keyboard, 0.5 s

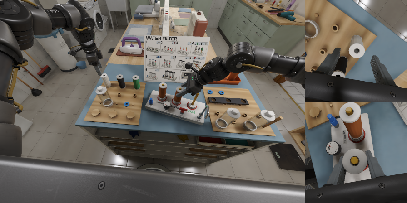R 144 449 399, -55 82 15, 26 0 97, 40. L -325 426 560, 0 100 0, -27 0 96, 66. Camera 1459, 0 80 60, 100 0 0

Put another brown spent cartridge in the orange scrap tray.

R> a1 r30 x10
